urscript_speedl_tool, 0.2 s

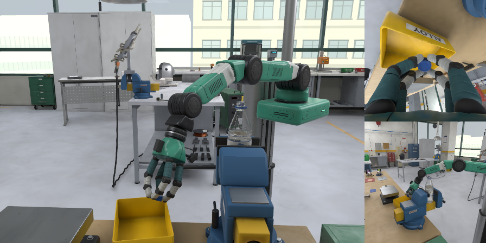R -63 372 726, -28 85 -44, 63 -18 -75, 6, tips 18 -11 147, 18 12 147, -18 11 147, -18 -11 147. Camera 492, 0 24 97, 100 0 0

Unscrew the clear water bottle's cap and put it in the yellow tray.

speedl(in_tool([0.002, -0.038, 0.103, -0.03, -0.19, 0.45]), a=5)
rq_move(246)
set_thumb([0.000, 0.000, 0.000])
set_index([0.000, 0.000, 0.000])
set_middle([0.000, 0.000, 0.000])
set_ring([0.000, 0.000, 0.000])
